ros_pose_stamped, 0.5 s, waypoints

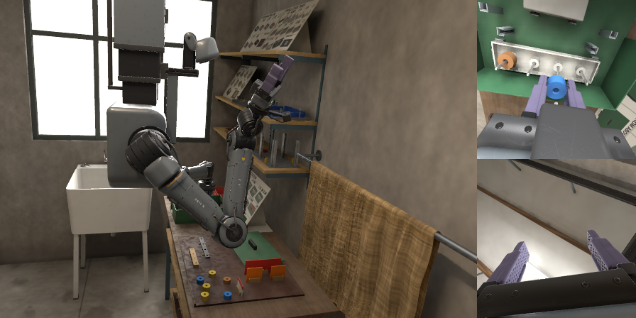R 395 -308 923, 26 -46 85, 53 80 27, 94. L 333 717 116, 0 0 -100, 99 12 0, 31. Base. Camera 84 -1279 914, 20 95 -25, 98 -19 8
right_pose: {position: {x: 0.3945, y: -0.3075, z: 0.9227}, orientation: {x: 0.195, y: 0.191, z: -0.246, w: 0.930}}
right_gripper: {position: 0.0940}
left_pose: {position: {x: 0.3333, y: 0.7174, z: 0.1159}, orientation: {x: 0.663, y: 0.749, z: -0.002, w: 0.001}}
left_gripper: {position: 0.0309}
base: {forward: 0.0000, left: 0.0000, turn_left: 0.000}

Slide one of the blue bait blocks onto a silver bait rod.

right_pose: {position: {x: 0.3945, y: -0.3076, z: 0.9228}, orientation: {x: 0.195, y: 0.191, z: -0.246, w: 0.930}}
left_pose: {position: {x: 0.3330, y: 0.7165, z: 0.1158}, orientation: {x: 0.663, y: 0.749, z: -0.001, w: 0.000}}
left_gripper: {position: 0.0000}
base: {forward: 0.0275, left: 0.0023, turn_left: 0.000}
